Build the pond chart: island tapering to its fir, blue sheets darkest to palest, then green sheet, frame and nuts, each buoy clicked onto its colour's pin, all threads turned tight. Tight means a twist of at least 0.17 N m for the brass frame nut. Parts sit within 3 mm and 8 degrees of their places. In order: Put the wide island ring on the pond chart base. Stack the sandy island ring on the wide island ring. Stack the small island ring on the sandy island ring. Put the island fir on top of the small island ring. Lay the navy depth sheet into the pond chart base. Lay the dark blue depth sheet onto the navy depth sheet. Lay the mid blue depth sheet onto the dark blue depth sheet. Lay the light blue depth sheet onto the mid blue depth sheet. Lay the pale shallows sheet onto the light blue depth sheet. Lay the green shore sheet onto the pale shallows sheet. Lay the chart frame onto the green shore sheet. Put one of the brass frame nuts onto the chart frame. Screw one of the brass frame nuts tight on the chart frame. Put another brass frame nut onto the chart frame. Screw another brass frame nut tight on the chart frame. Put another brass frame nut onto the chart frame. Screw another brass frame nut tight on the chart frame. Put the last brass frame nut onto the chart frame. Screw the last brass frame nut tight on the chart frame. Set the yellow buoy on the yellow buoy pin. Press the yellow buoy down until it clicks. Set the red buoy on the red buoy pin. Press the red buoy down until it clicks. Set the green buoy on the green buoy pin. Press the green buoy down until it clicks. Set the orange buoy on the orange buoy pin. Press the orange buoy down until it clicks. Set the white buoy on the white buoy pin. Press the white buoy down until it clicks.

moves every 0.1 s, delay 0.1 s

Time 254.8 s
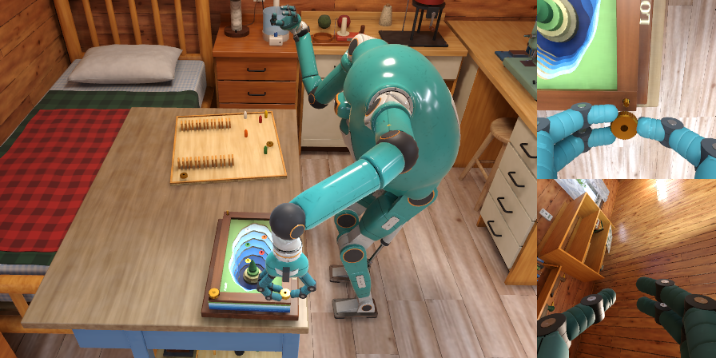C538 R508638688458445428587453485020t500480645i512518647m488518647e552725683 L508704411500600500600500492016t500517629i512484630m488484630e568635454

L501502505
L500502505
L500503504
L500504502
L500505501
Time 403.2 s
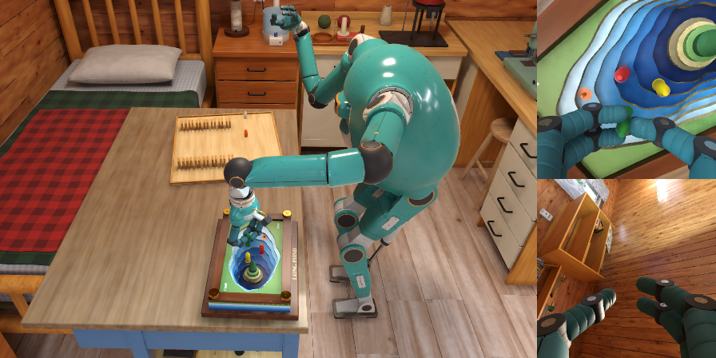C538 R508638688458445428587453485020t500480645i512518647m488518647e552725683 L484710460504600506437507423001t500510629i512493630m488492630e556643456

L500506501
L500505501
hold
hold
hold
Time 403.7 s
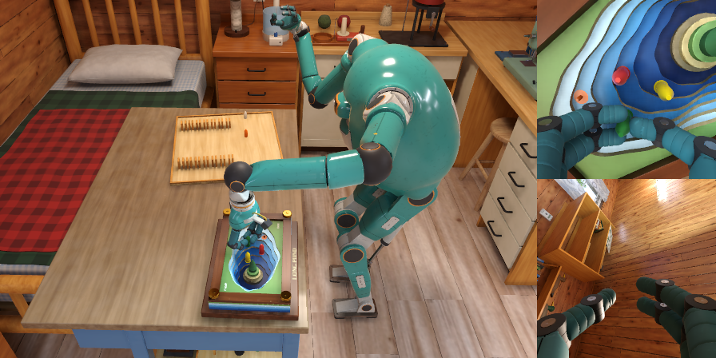C538 R508638688458445428587453485020t500480645i512518647m488518647e552725683 L484712460504600506437508423001t500510629i512493630m488493630e556644455

L500501500
L500502500
L500502500
L501502500
hold
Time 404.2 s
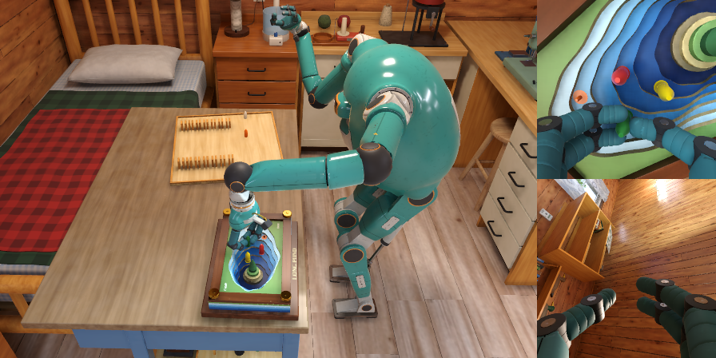C538 R508638688458445428587453485020t500480645i512518647m488518647e552725683 L484713460504600506437508423000t500510629i512493630m488493630e556644455

L500500500
hold
hold
hold
hold
hold
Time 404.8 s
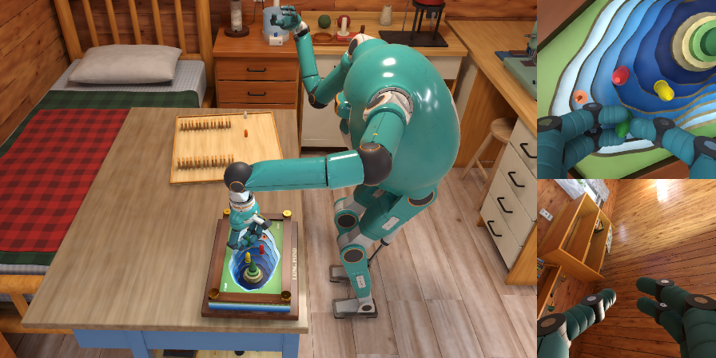C538 R508638688458445428587453485020t500480645i512518647m488518647e552725683 L484713460504600506437508423000t500510629i512493630m488493630e555644455

Lm500502499
Lt500501500i500498500m500498500
L501501500t500505500i500493500m500494500
Lt500506501i500492500m500492500
Lt500506501i500492500m500493500
Lt500503501i500496501
Lt500501500
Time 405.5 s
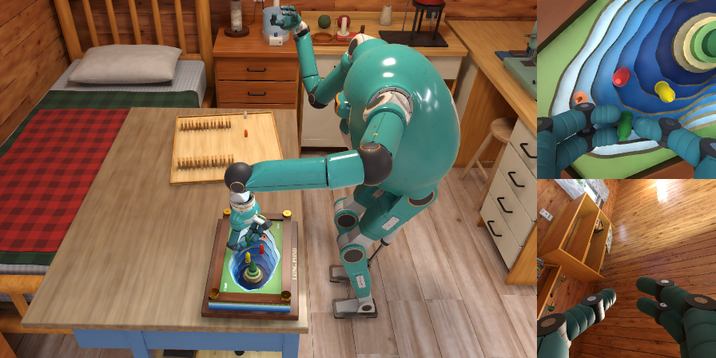C538 R508638688458445428587453485020t500480645i512518647m488518647e552725683 L485713460504600506437508423013t500516629i512486630m488486630e556644455

hold
Li500501500m500500501
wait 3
L500496500
L500489500
L501485501498500501500
L502484504495500503500
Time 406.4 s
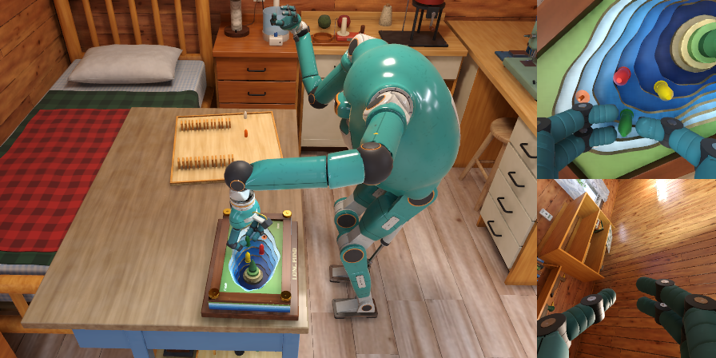C538 R508638688458445428587453485020t500480645i512518647m488518647e552725683 L485711460504600506437508423016t500517629i512485631m488484631e556644455

L503488505494500504500
L502494502
L501499500
hold
L500500500t500495501i500505500m500506500
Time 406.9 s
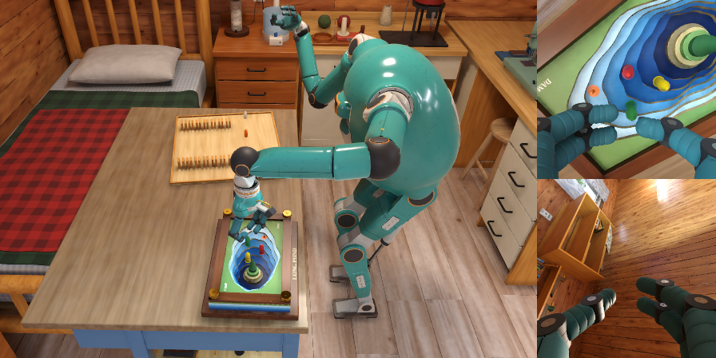C538 R508638688458445428587453485020t500480645i512518647m488518647e552725683 L485706462500600500436500423016t500517629i512485631m488484631e559640455

hold
Lt500495500i500505500m500506500
Lt500496500i500505500m500506500
Lt500496500i500505500m500506500
Lt500496500i500505500
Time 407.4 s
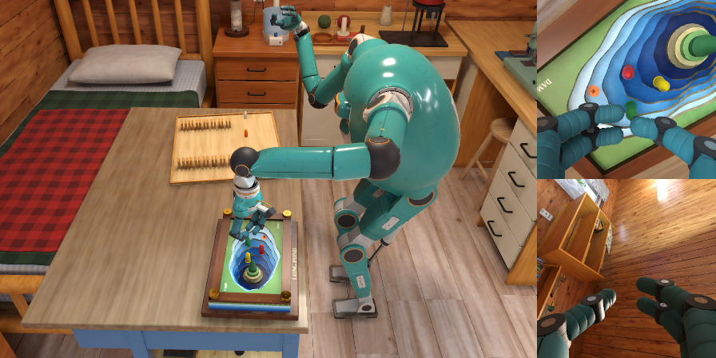C538 R508638688458445428587453485020t500480645i512518647m488518647e552725683 L485706462500600500436500423004t500511630i512490631m488491631e559640455

L500502500t500496499m500503499
L500505500t500499499i500502499m500502499
L500508500t500495496i500505497m500506497
L500509500t500490493i500509495m500509495
L501511500t500488492i500511493m500511493
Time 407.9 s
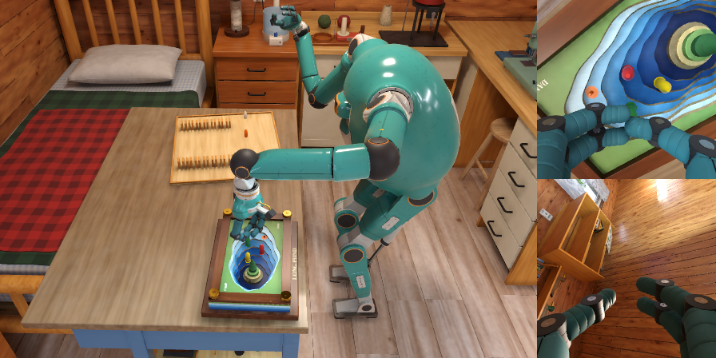C538 R508638688458445428587453485020t500480645i512518647m488518647e552725683 L485707461500600500436500423000t500506628i512496630m488496630e559641455

L501512500
L501513500
Li500508496
Lt500493497i500507497m500507497
hold
Li500506497
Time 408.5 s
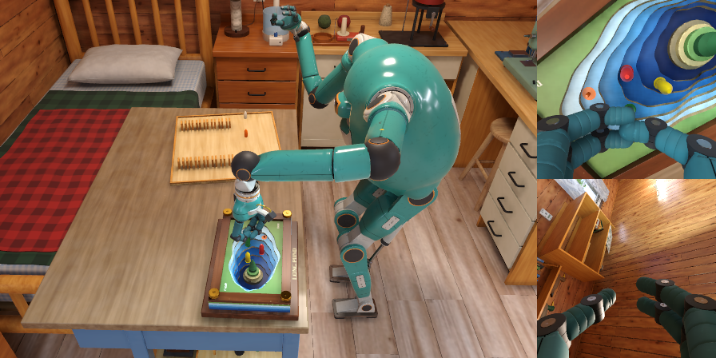C538 R509638688458444428587453485020t500480645i512518647m488518647e552725683 L485709461499600500437499423000t500503624i512499627m488499627e559641455

L501513501
L501514501t500494497m500506497
L501515500i500505497
L502516500t500494497m500505497
L502517500t500494498
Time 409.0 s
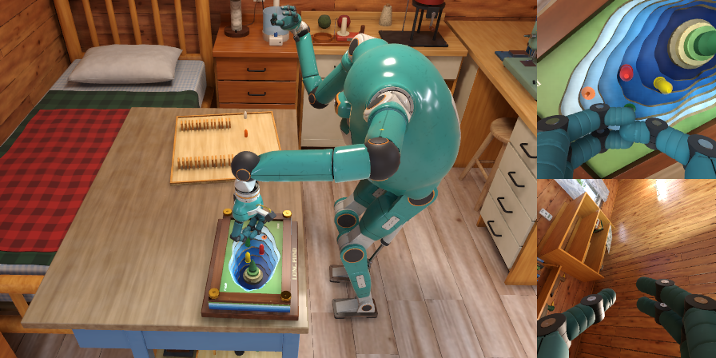C538 R509638689458444429587453485020t500480645i512518647m488518647e552725683 L485709461499600500437499423000t500503623i512499626m488500626e559641455

Lt500495498i500504498
Li500504499m500504499
L502516501i500503499
Lt500495499
L502520501t500496499m500503500
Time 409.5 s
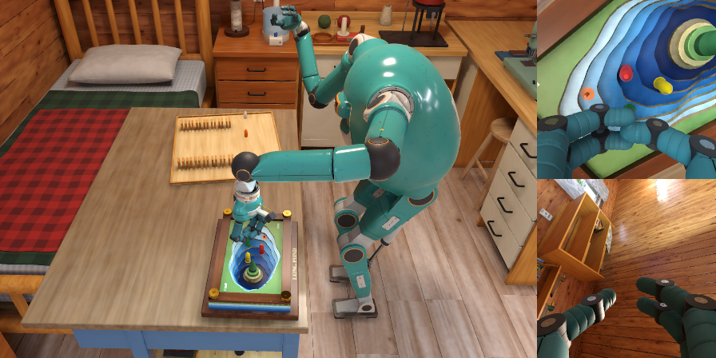C538 R509638689458444429587453485020t500480645i512518647m488518647e552725683 L485709461499600500437499423000t500503622i512499625m488500625e559641455

L503528501501500497500
L504534502i500502500m500502500
L504534502501501496500t500497501i500501502
L504528502t500500510i500502501m500502502
Lt500500511i500503501
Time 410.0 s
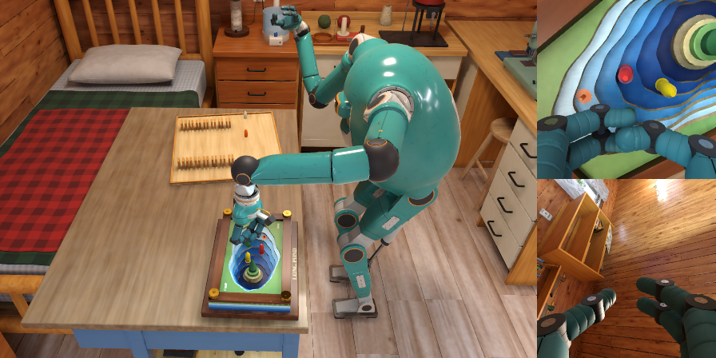C538 R509638689458444429587453485020t500480645i512518647m488518647e552725683 L485712461499600500437500423000t500500612i512500623m488501622e558642455

L498502498500500500500t500501512i500502502
R497500497 Lt500501513i500502503m500502504
Lt500500509i500503500m500503501
Lt500500507i500505498m500504498
Li500506497m500505497
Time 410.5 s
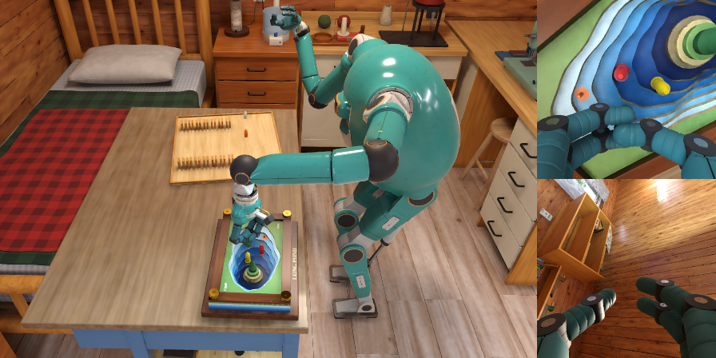C538 R508638688458444428587453485020t500480645i512518647m488518647e552725683 L484710461498600501437499422000t500498618i512499628m488500628e559642455

L500507501t500500506i500506496m500506497
L500501501t500499505i500507495m500507496
L500494501t500499504
L500491500t500503506i500502498m500502498
L501490499t500512508i500493500m500491501
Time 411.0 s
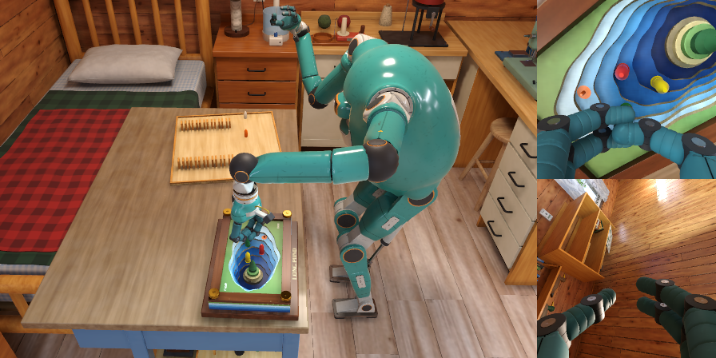C538 R508638688458445428587453485020t500480645i512518647m488518647e552725683 L484709461499600501437500423000t500497619i512499629m488501628e559641455

Lt500515508i500489501m500489501
Lt500515508i500488501m500488501
Lt500515508i500490502m500489502
Lt500508504i500494501
L500500500
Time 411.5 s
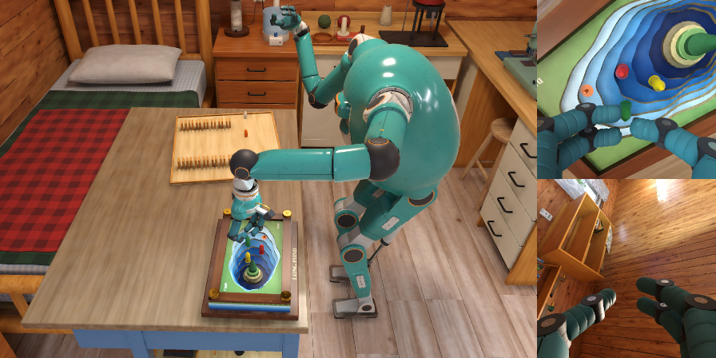C538 R508638688458445428587453485020t500480645i512518647m488518647e552725683 L484707460499600500437500423009t500513628i512487630m488487630e559641455

hold
L500501500
L500506500
L500511500
L500514500
L500514500
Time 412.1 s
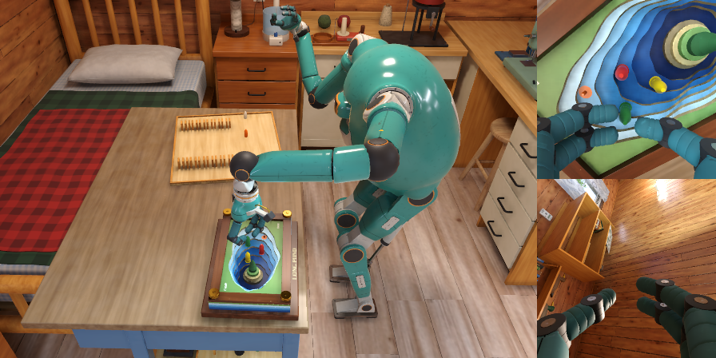C538 R508638688458445428587453485020t500480645i512518647m488518647e552725683 L484709460499600500437500423014t500516629i512485631m488485631e559641455

L500508500
L500503500
hold
Lt500495500i500505500m500505500
L500500500
Lt500495500i500505500m500505500
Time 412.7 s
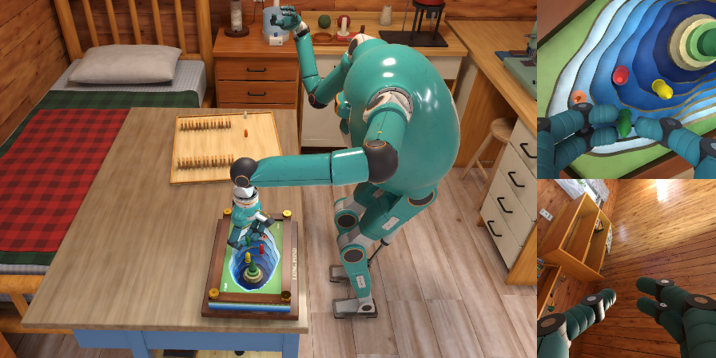C538 R508638688458445428587453485020t500480645i512518647m488518647e552725683 L484712460499600500437500423013t500515629i512485631m488486631e558642455

Lt500496500i500505500m500505500
Lt500502500i500505500m500505500
Li500505500m500500499
Lt500499499i500500499m500501499
Lt500495498i500500499m500502499
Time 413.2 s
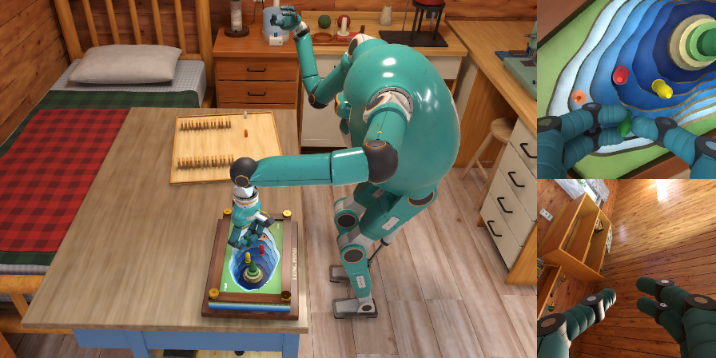C538 R508638688458445428587453485020t500480645i512518647m488518647e552725683 L484712460499600500437500423004t500513630i512493631m488492631e558642455

hold
hold
Li500502499
hold
Lm500503498
hold
